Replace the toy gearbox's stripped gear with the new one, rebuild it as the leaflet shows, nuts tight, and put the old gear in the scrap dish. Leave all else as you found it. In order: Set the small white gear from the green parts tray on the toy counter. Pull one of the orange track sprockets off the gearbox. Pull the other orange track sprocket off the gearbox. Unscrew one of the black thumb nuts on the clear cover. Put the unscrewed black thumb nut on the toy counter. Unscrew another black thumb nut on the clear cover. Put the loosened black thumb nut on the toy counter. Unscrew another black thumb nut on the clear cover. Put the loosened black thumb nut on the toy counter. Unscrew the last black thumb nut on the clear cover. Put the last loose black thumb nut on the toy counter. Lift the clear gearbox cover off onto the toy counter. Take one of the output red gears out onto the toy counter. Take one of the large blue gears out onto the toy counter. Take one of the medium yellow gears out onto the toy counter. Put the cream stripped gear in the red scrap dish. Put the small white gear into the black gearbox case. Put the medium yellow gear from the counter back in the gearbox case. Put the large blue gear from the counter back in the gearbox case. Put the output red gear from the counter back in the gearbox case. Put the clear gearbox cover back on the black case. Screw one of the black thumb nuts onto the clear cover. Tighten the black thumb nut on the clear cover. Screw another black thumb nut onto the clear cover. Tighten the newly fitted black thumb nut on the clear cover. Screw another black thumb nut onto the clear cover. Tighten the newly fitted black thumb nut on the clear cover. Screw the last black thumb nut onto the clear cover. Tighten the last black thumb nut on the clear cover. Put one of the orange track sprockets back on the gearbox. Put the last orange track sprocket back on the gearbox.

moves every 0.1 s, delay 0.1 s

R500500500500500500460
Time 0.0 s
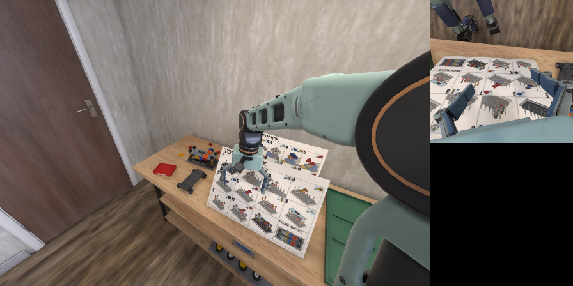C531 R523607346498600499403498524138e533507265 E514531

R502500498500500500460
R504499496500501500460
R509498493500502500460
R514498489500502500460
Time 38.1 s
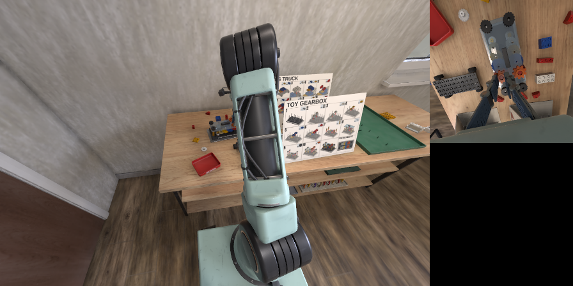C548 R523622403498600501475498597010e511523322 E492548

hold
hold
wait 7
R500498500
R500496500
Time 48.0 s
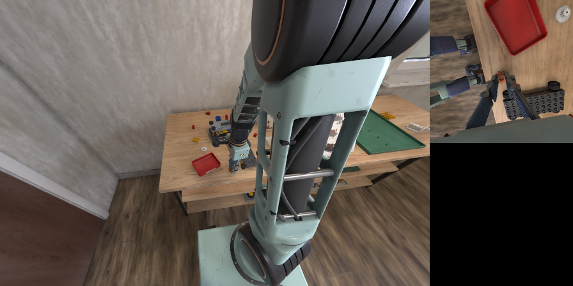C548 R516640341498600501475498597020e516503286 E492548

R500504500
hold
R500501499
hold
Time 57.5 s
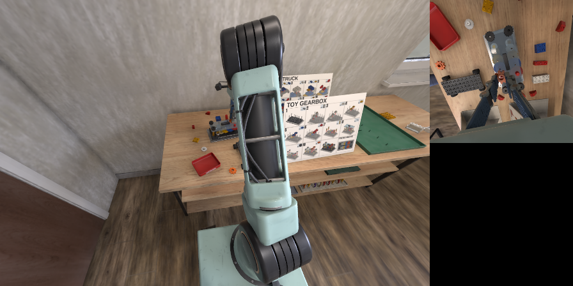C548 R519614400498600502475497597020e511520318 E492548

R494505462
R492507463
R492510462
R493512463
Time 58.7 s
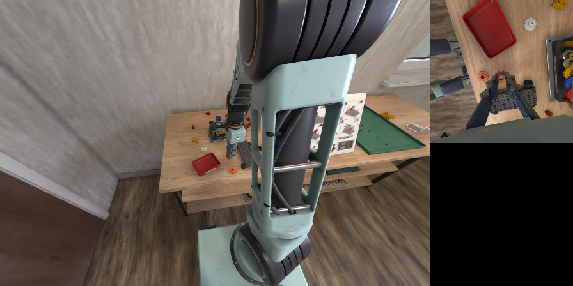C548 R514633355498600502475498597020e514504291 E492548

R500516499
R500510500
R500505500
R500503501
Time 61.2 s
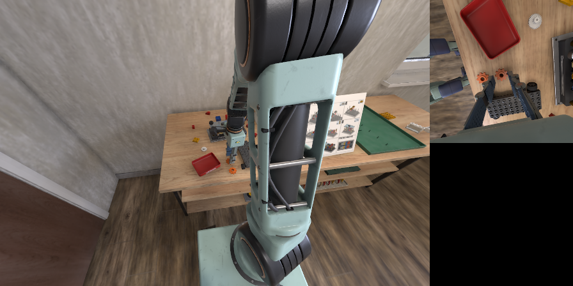C548 R514635355498600502476498597033e513505292 E492548

R494477513499515500500
R493483515499517500500
R492488516500518500500
R491491516500518500500
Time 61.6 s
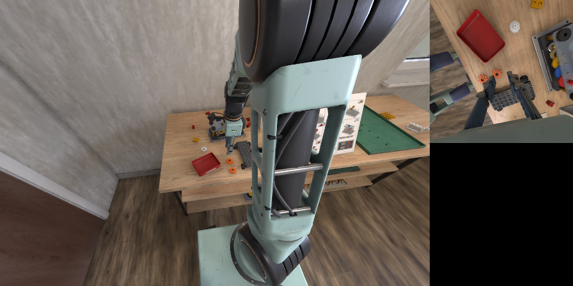C548 R511625360498600502496498600034e513504289 E492548

R490492517500518500500e487505508
R490493518500518500500
R490493517500518500500
R491494517500518500500
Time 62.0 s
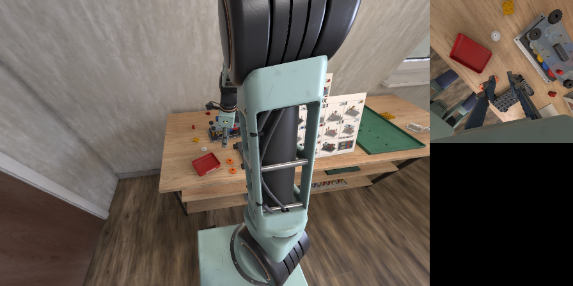C548 R507621368499600502524498597034e508506293 E492548

R490493518501518500500
R490493518501519500500
R490494518500518500500
R490495519500518500500
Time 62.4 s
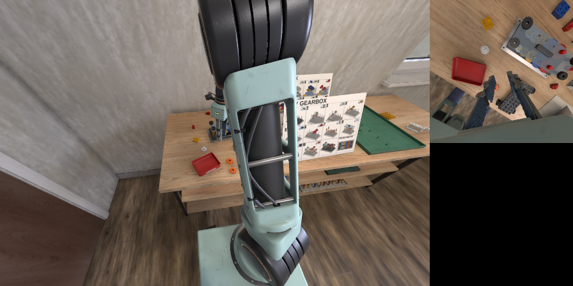C548 R503618376500600502551498586034e504508297 E492548

R490496519500518500500
R490497519500517500500
R491498519501518500500
R491500519501518500500
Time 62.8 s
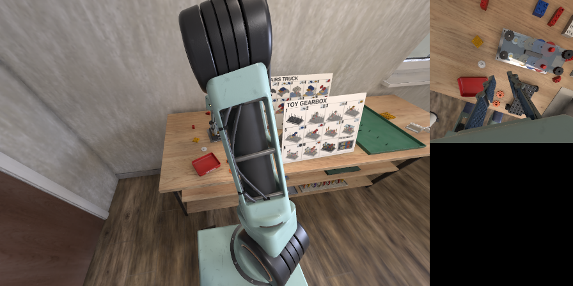C548 R499616385500600502572498569034e498513303 E492548

R492502517500517500500
R493504517500516500500
R495505514501514500500
R496505510501511501500
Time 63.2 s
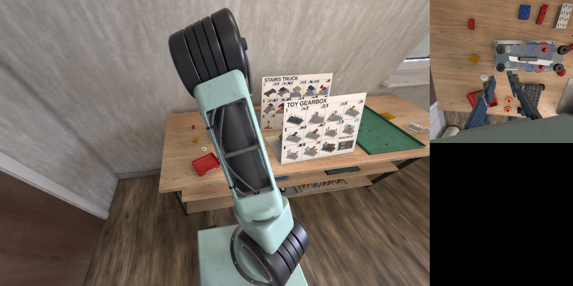C548 R496617393501600502588498548034e494518309 E492548

R497504507500507501500
R498502505500504500500
hold
R500500501501501500500
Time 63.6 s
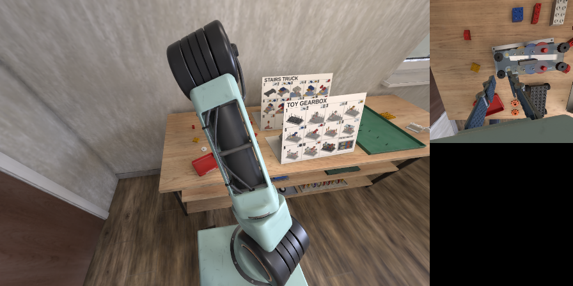C548 R495618396501600502593498536034e492521312 E492548

hold
R500500500500500500500
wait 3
R500501500
R500503500
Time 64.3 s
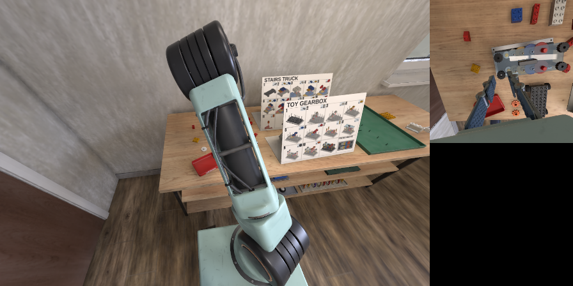C548 R495618396501600502593498536034e492521312 E492548

R500506500
R500508500
R500509501
R500508501
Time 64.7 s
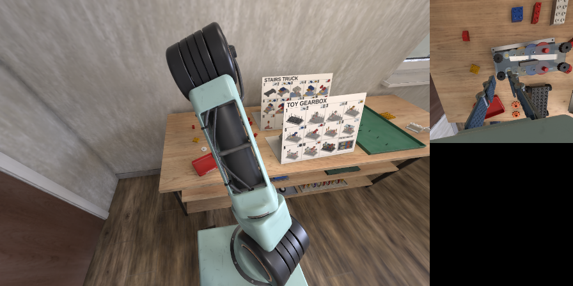C548 R495621396501600502593498536034e492522312 E492548

R500506500
R500504500
hold
R500500500
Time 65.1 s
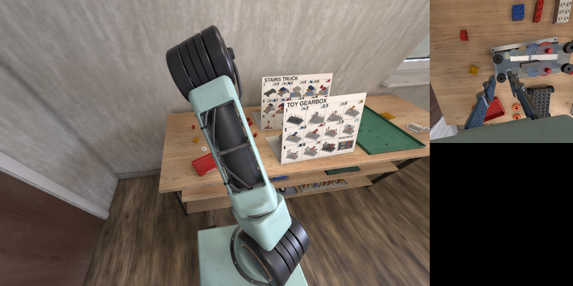C548 R495623396501600502593498536034e491523313 E492548

hold
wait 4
R500500500500500500476
hold
hold
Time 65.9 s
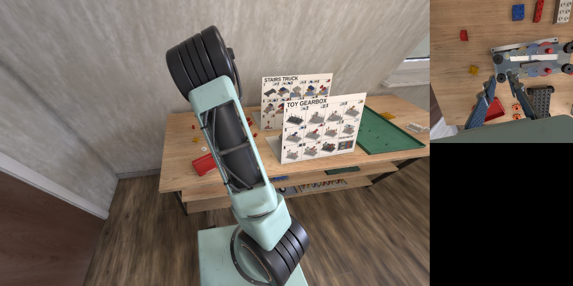C548 R495623396501600502593498536026e491523313 E492548

hold
hold
hold
hold
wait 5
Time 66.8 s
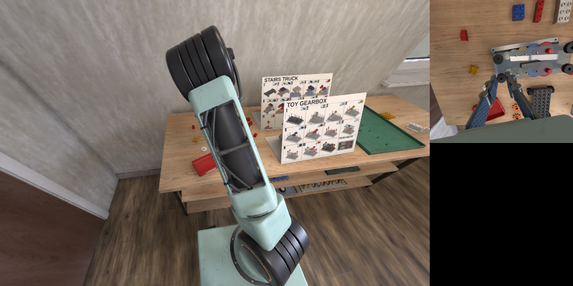C548 R495623396501600502593498536023e491523313 E492548

R500500500500495500500
R500500500500489500500
R500500500500480500500
R500500500500471500500
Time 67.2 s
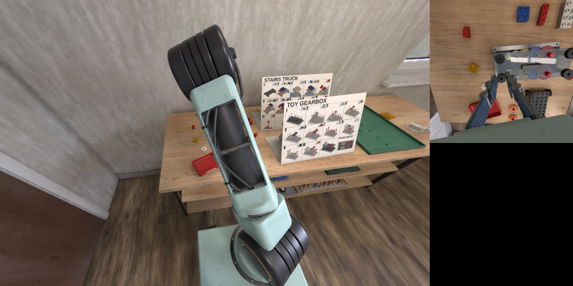C548 R495623396501600502589498546023e492523313 E492548

R500500500500462500500
R500500500500456500500
R500500500500453500500
R500500500500452500500
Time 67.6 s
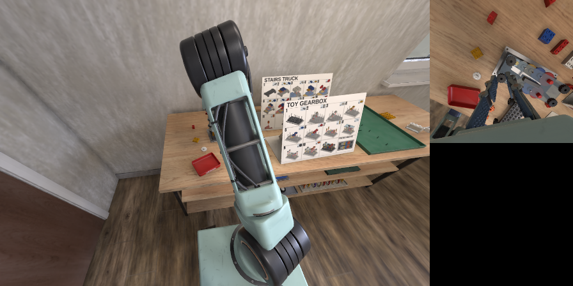C548 R494623396499600502546498589023e496521314 E492548

R500499500500452500500
R500499500500450500500
R500499501500451500500
R500499501500452500500
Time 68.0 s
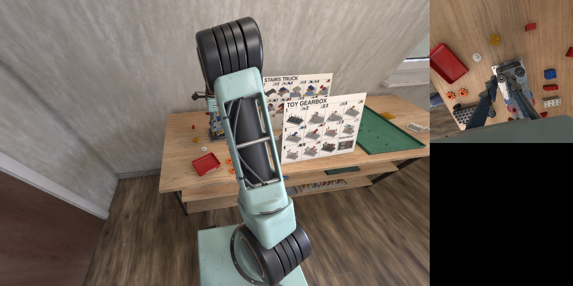C548 R493623395498600501474498596023e501520315 E492548

R500499501500451501500
R500499501500451501500
R500499501500452500500
R500499501500451500500
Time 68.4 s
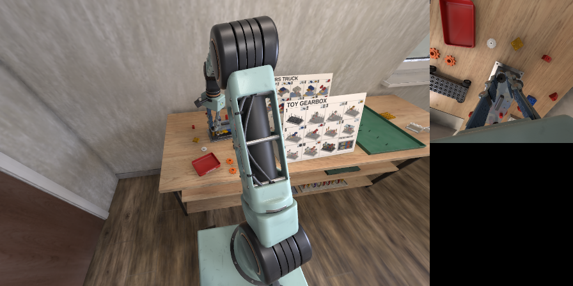C548 R493623394498600499415498553023e507519316 E492548

R500499501500451500500
R500499501500451500500
R500499502500451500500
R500499502500451500500
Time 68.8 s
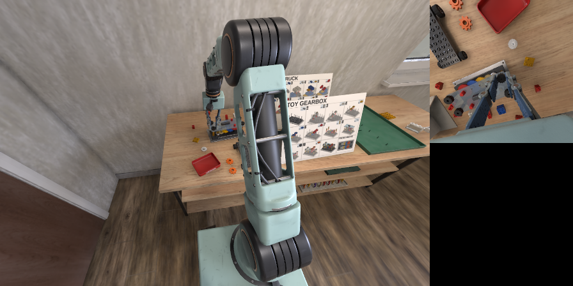C548 R494623394499600498402498480023e512519317 E492548

R499499502500452501500
R499499502500452501500
R499499501501452501500
R499499501501451501500
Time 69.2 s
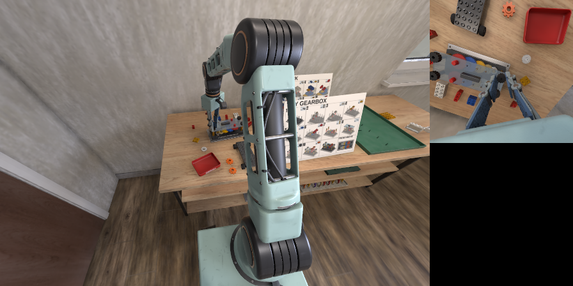C548 R495623394501600497441498419023e516519319 E492548

R499499501500451501500
R499499501500451500500
R499499501500451500500
R499499501500452501500
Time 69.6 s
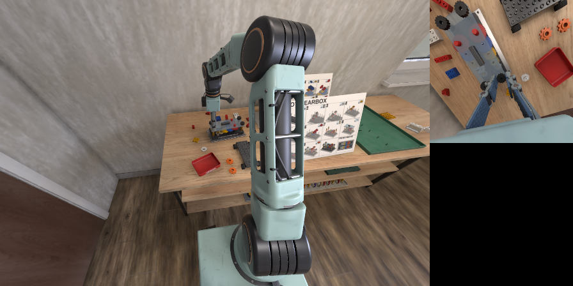C548 R496623395503600498512498401023e521519320 E492548

R499499501500452501500
R499499501500454500500
R499499501500460500500
R499499501500467500500
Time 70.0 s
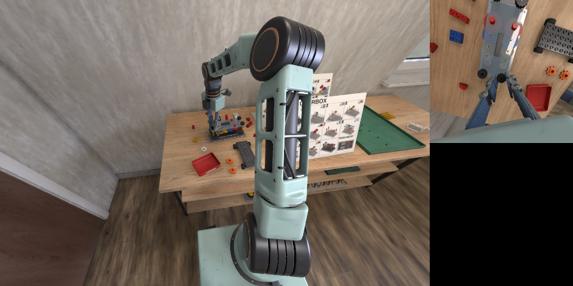C548 R496623396503600500574498432023e526520321 E492548

R499499501500477500500
R499499501500485500500
R499499501500493500500
hold
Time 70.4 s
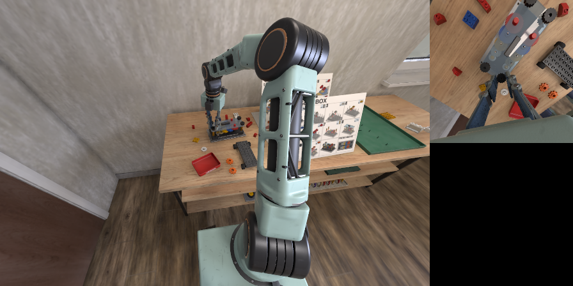C548 R496623396503600501591498459023e529521322 E492548

hold
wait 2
R499499501500496500500
R499499501500490500500
R499500501500482500500
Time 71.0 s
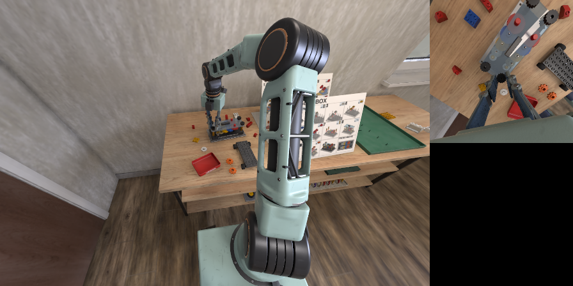C548 R496623396502600501593498462023e529521322 E492548

R499500501500473500500
R499500500500465500500
R499500500500460500500
R500500500500464500500
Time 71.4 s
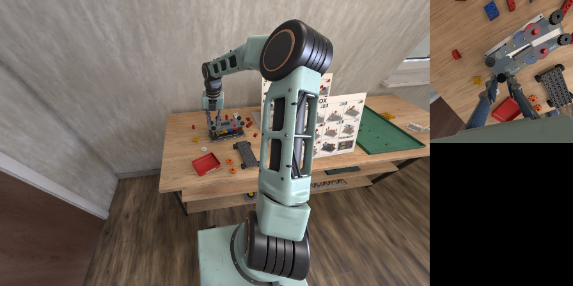C548 R495623396502600502600498501023e532522323 E492548

R500500500500470500500
R500500500500478500500e518511508
R499500500500486500500e524515511
R500500500500493500500
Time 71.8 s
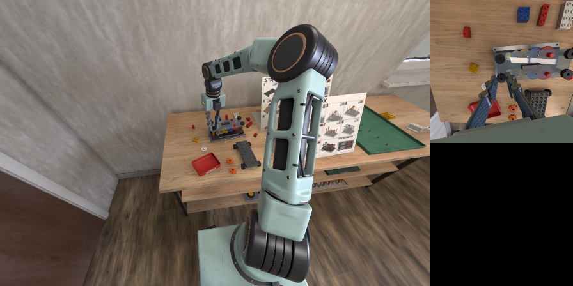C548 R495623396501600503589498546023e538525325 E492548

hold
hold
R500500500500501500515
R500500500500501500509
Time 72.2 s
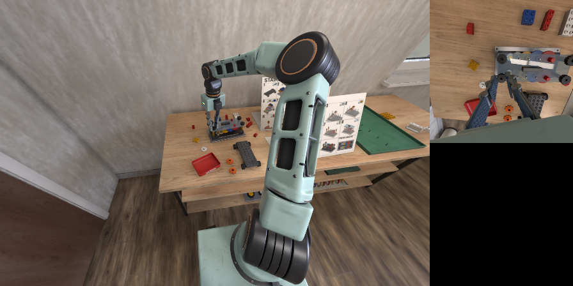C548 R495623396501600503585498552023e542527326 E492548

R500500500500500500500
hold
hold
hold
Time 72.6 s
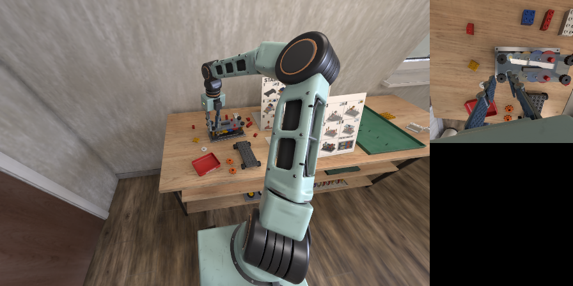C548 R495623396501600503586498552033e542527326 E492548

R500500500500505500500
R500500500500512500500
R499499500500520500500
R500499501500528500500
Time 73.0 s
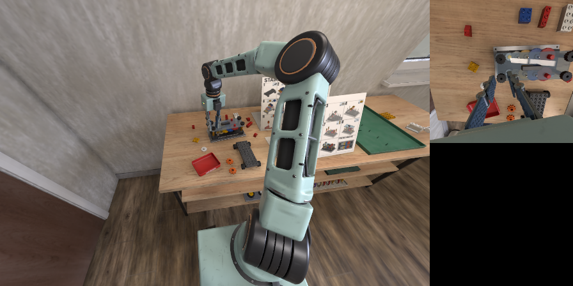C548 R495623396501600503590498544033e541527326 E492548

R500500500500538500500
R500500500500544500500
R499500500500547500500
R500500500500548500500
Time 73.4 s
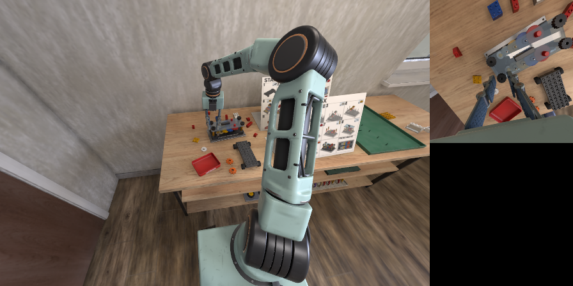C548 R495623396502600502599498490033e537524324 E492548

R500500500500549500500
R500500500500548500500e491497497
R500500500500548500500
R500500499500548500500
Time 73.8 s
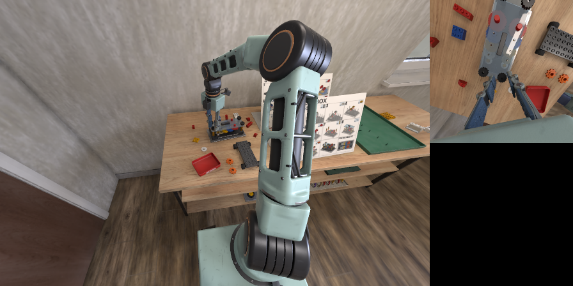C548 R496623396502600500567498425033e532522323 E492548

R500500499500549500500
R500500500500549500500
R500499500500548500500
R500500500500549500500
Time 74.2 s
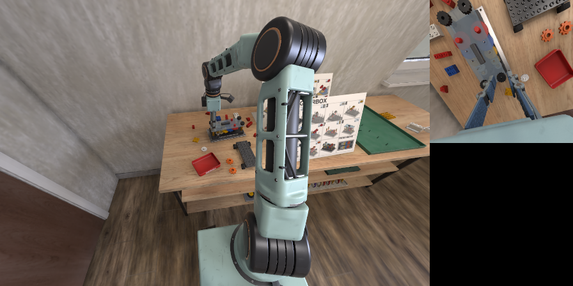C548 R495623395501600498499498400033e526520321 E492548

R500500500500549500500
R500500500499548500500
R500500500500548500500
R501500500500549500500
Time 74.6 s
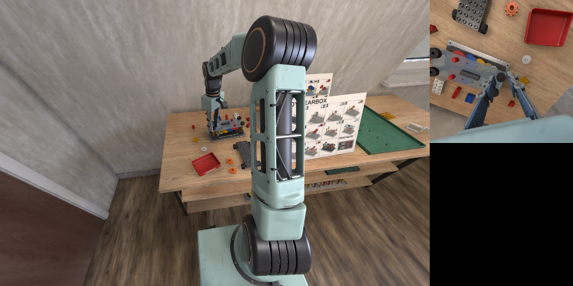C548 R495623394500600497431498428033e521519320 E492548

R501500500500548500500
R500500500500548500500
R499500500500549500500
R500500500500549500500
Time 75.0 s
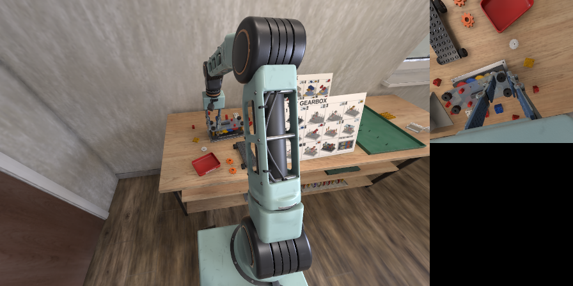C548 R494623394498600498400498494033e516519318 E492548

R500501500500548500500
R500500500500549500500
R500500500500549500500
R500500500500549500500
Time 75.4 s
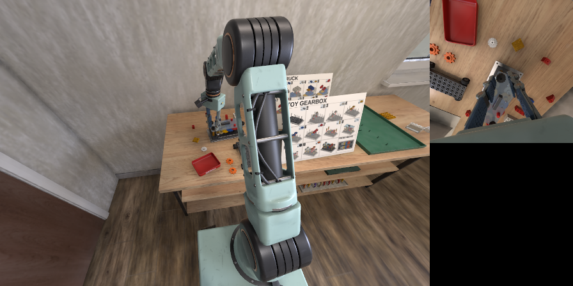C548 R493623395497600500423498564033e511518317 E492548

R500500500500549500500
R500500500500548500500
R500500500500548500500
R500500500500549500500
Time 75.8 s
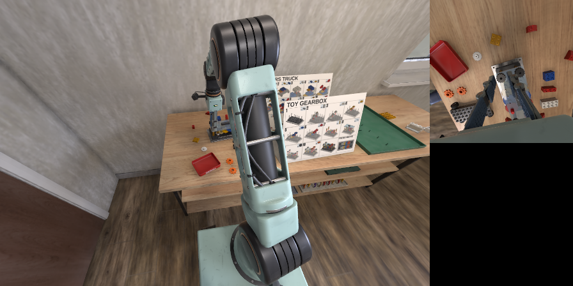C548 R493623396498600502487498599032e506519316 E492548

R500500500500549500500
R500500500500548500500
R500500500500548500500
R500500500500547500500
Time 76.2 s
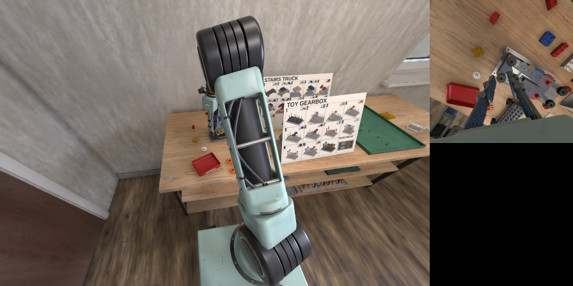C548 R494623396499600503558498581033e501519315 E492548

R500500500500540500500
R500500500500532500500
R500500500500524500500
R500501500500515500500e499501501
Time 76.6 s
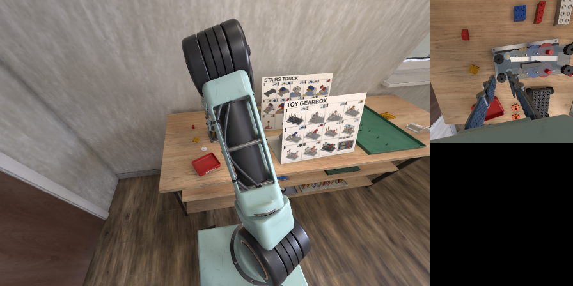C548 R495623396501600502595498533033e496521314 E492548

R500501500500506500500
hold
R500499500500500500500
hold
hold
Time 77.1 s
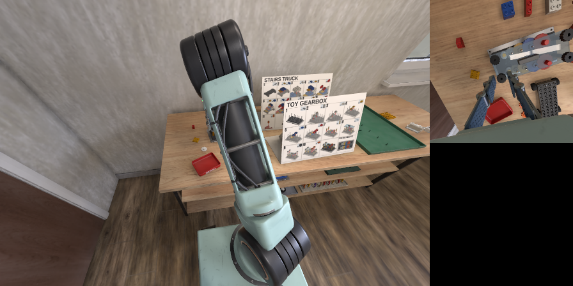C548 R495623396501600502598498519033e496521314 E492548

hold
R500500500500500500477
hold
hold
hold
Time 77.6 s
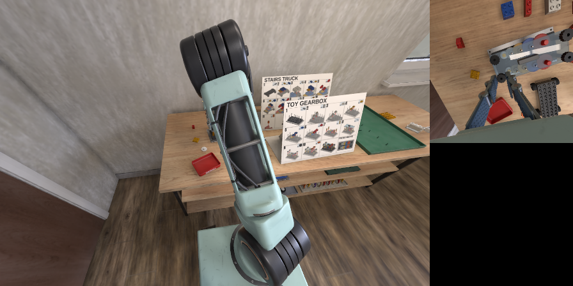C548 R495623396501600502598498519024e496521314 E492548

hold
hold
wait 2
R499500500500495500500
R499500500500488500500
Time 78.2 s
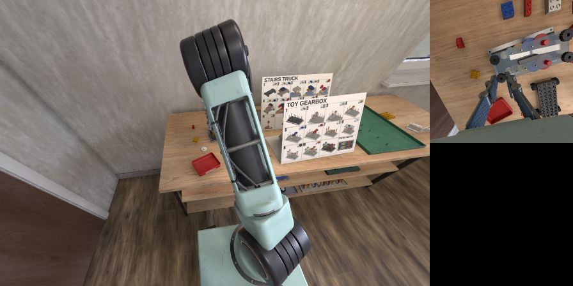C548 R495623396501600502598498519023e496521314 E492548

R499500500500479500500
R500500500500471500500
R500500500500462500500
R500500500500455500500
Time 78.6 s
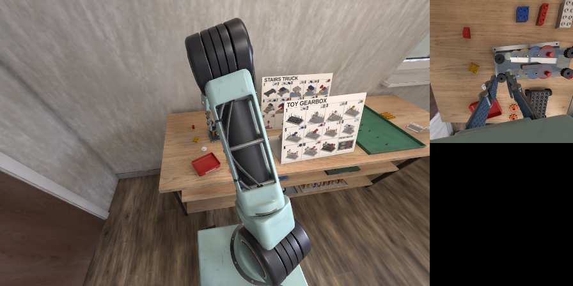C548 R495623396500600502588498548023e498520314 E492548

R500499500500453500500
R500499500500452500500
R500500501500451500500
R500500501500450500500
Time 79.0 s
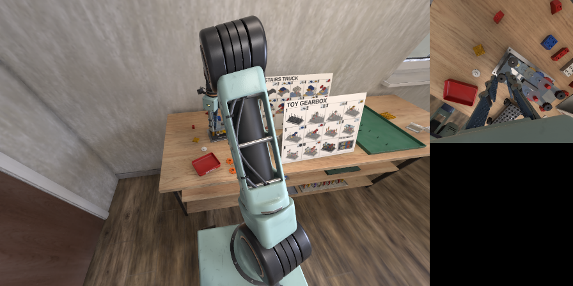C548 R494623396499600502535498594023e503519315 E492548

R500500501500450500500
R500499501500451500500
R500499501500451501500
R500499501500452501500
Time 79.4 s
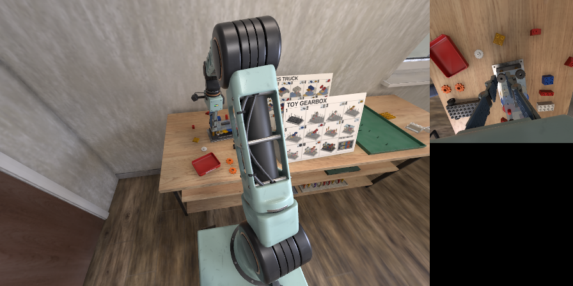C548 R493623395498600501460499592023e508519316 E492548

R500499501500451500500
R500499501500450500500
R500499501500451500500
R500499502500451500500
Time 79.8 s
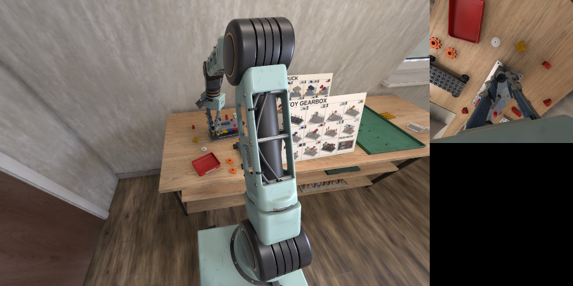C548 R494623394498600499408499540023e513519318 E492548

R500499502500451501500
R499499502500451501500
R499499501501450501500
R499499501501450501500
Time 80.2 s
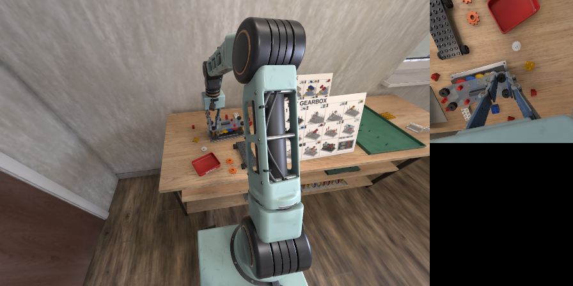C548 R494623394499600497406498467023e517519319 E492548

R499499501500450501500
R499499501500451500500
R499500501500451501500
R499500501500451501500
